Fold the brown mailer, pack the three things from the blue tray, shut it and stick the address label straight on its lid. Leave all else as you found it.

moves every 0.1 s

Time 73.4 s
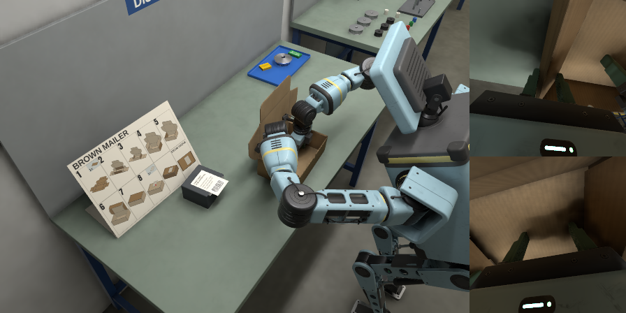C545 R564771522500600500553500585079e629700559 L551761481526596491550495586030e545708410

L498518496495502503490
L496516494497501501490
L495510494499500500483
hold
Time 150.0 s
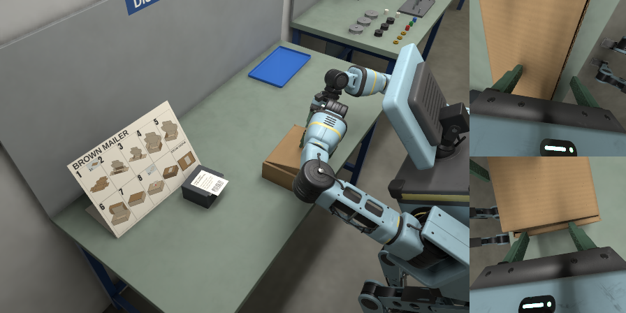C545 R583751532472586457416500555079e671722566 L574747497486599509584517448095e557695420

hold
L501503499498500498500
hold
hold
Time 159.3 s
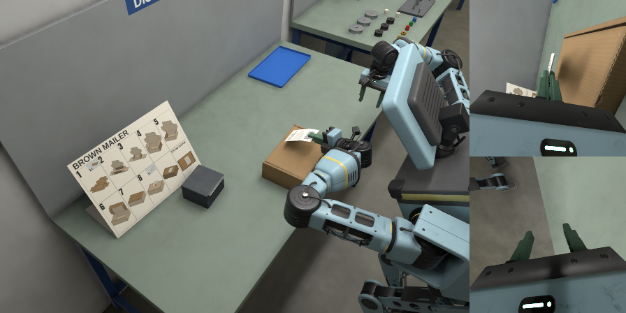C545 R633727548500600500418500557059e702698569 L569733506438530573526595483000e550713412

L498517496
L500513499
L502513499500500499500
L504514497499500498500
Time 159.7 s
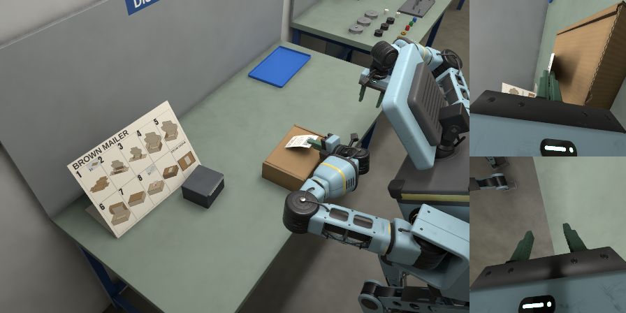C545 R633727548500600500418500557059e702698569 L569739505439530573526595483000e549717411

L504514496498500497500e500504500
L505515497497500496500e500502501
L505516498496500494500
L504516498496500494500
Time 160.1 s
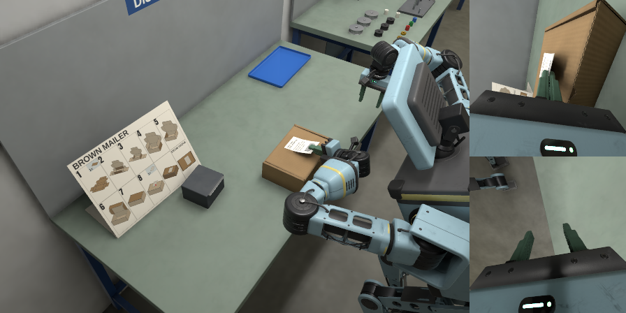C545 R633727548500600500418500557059e702698569 L572746504441538571533592478000e549719411

L502510498497500496500
hold
hold
hold
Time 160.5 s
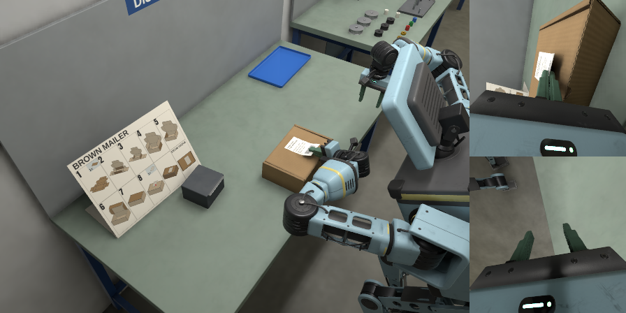C545 R632727548500600500418500557059e702698569 L572748503442541571535591477000e549721411

L500496500500500500514
L501493498
L507494490
L513496483499500499500
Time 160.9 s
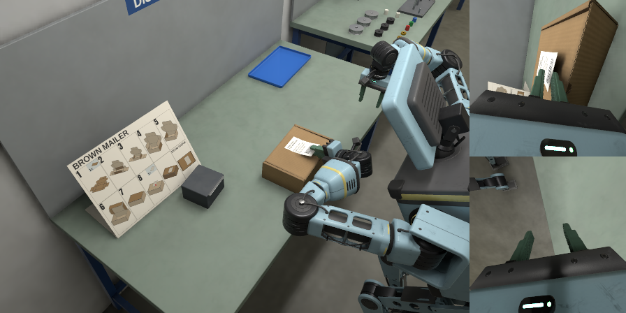C545 R632727548500600500418500557059e702698569 L573746502442541571535591477014e549720410

L513496485495500493500
L507494492491500487486
L491494509490500486500e498488495
L476494524491500487500
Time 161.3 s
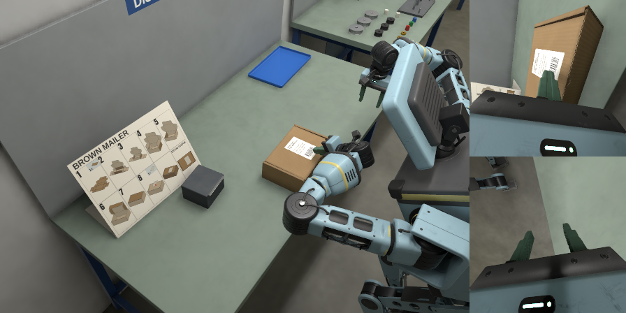C545 R633727548500600500418500557059e702698569 L574743501451558565550580467000e549717409

L468498531492500488500
L466504531492500488500
L465508530492500488500
L468510528493500489500
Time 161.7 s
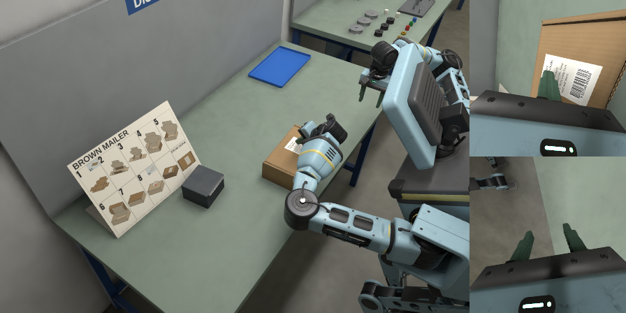C545 R632727548500600500418500557059e702698569 L559745514463573557564565458000e550716412

L481509517496501494500
L493509506
L499512500500500500500
L500513500e500504500
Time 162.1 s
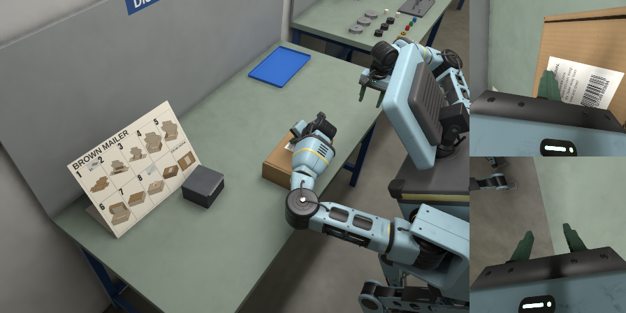C545 R633727548500600500418500557059e702698569 L555749516466576556566562457000e551718414

L500503500
L503496499
L515495490
L527498482
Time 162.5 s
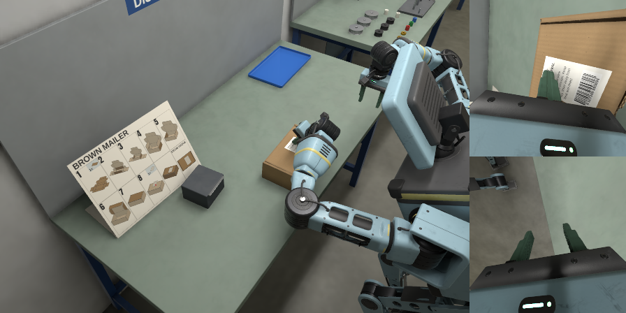C545 R632727548500600500418500557059e702698569 L560748514466576556566562456000e550717413

L521506485
L507511495
L500503500
L502494499
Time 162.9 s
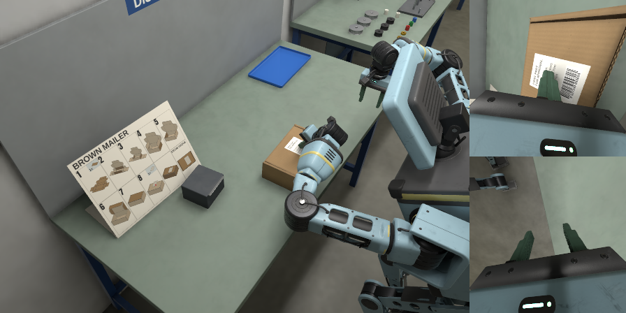C545 R633727548500600500418500557059e702698569 L564749511466575556566562457000e550718412

L514494491e500492500
L526497483
L520506486
L507510495
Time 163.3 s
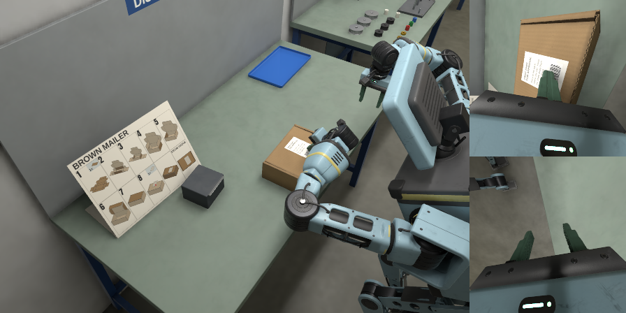C545 R633727548500600500418500557059e702698569 L572749506466576555566562457000e550717412

L500503500
L499493500
L500492500
L500496500
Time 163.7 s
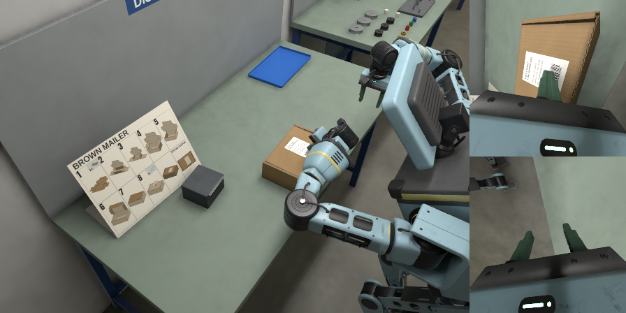C545 R632727548500600500418500557059e702698569 L572747506466576555566561456000e550716412

hold
hold
L501509499
L502516497
L502513498
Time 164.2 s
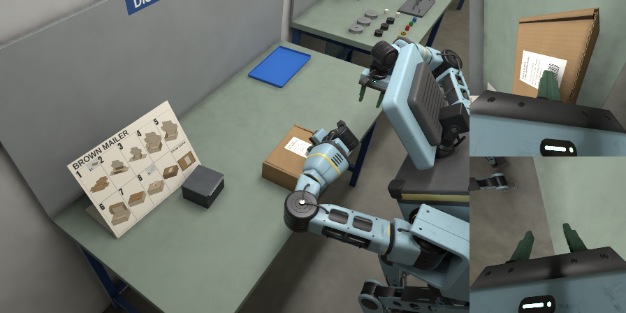C545 R633727548500600500418500557059e702698569 L572750506466576555566562457000e549718411

L501508498
L501501499
L498495501
L486495509
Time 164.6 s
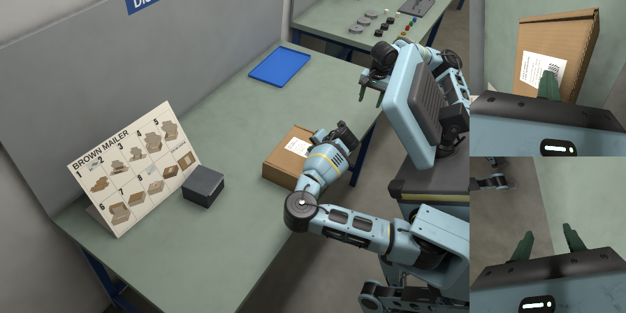C545 R632727548500600500418500557059e702698569 L571749506466576556566562457000e550718411

L475498516
L481508513e500502500
L493512505
L499510501
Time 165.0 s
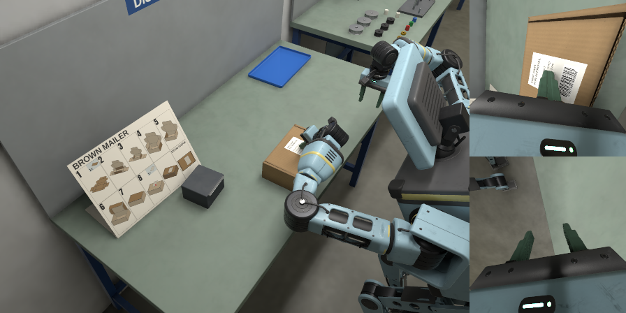C545 R633727547500600500418500557059e702698569 L564749510465575556565562457000e550718412

L499509500
L499502501
L496496503
L484496511
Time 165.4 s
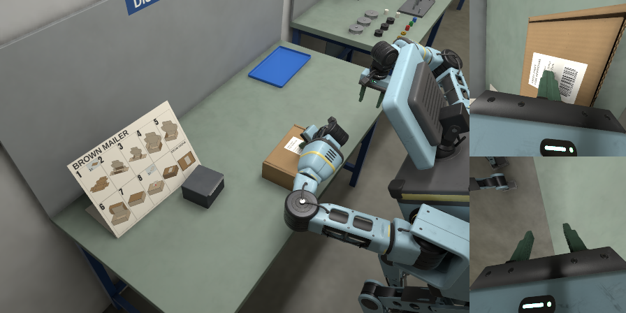C545 R633727548500600500418500557059e702698569 L564749511466576555566562456000e550717412

L476499517
L482507512
L493512504
L498512500
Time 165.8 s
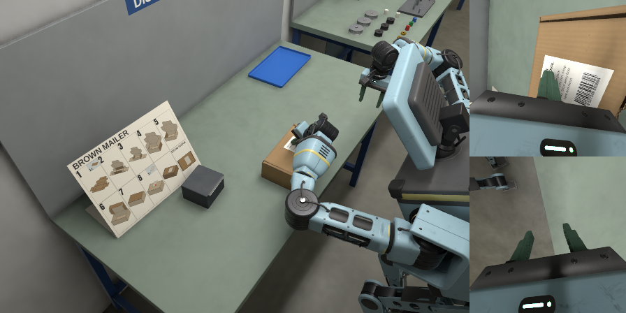C545 R633727547499600500418499557059e702698569 L557749515466575556566562457000e550718413

hold
hold
hold
L501490488498499499510
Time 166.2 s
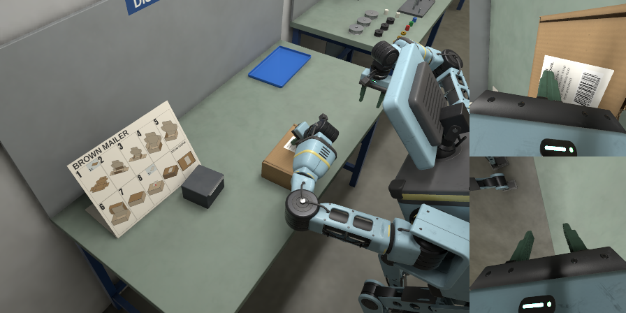C545 R633727547499600500418499557059e702698569 L557749515465575557565563457000e550719413

L504471475498498498521e495480486
L506463460e491477471
L508471449499499499520
L507477444498500498500
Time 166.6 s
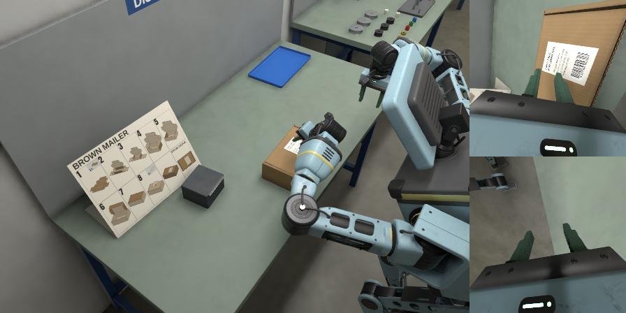C545 R633727548500600500418500557059e702698569 L559737500466576555567561458033e547711402

L507479444498500498512
L506479444499500498500
L507479444499500498513
Re500500500 L507479443498500498500e502487451
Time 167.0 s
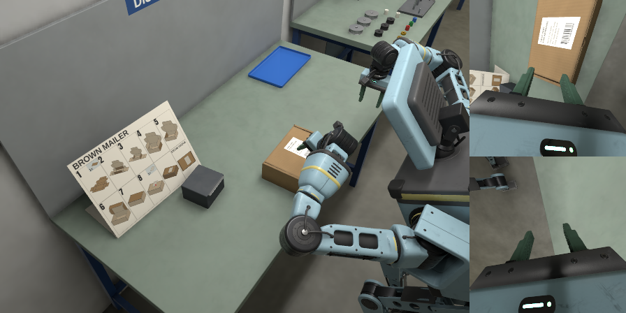C545 R632727548500600500418500557059e702698569 L563728476468578554569558457059e545708382

L507480446498500498500
L505486463
L502493481
hold
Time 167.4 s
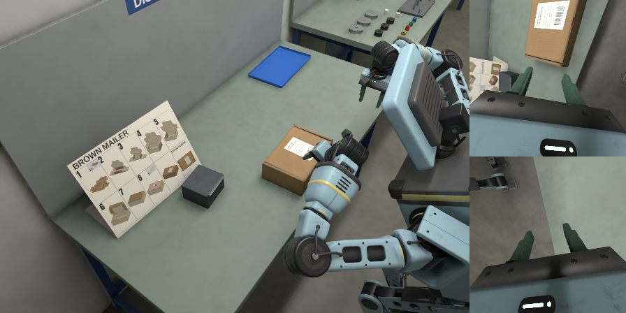C545 R633727548500600500418500557059e702698569 L565722460469579553570556456058e547705368

L500500498499500500500
hold
hold
hold
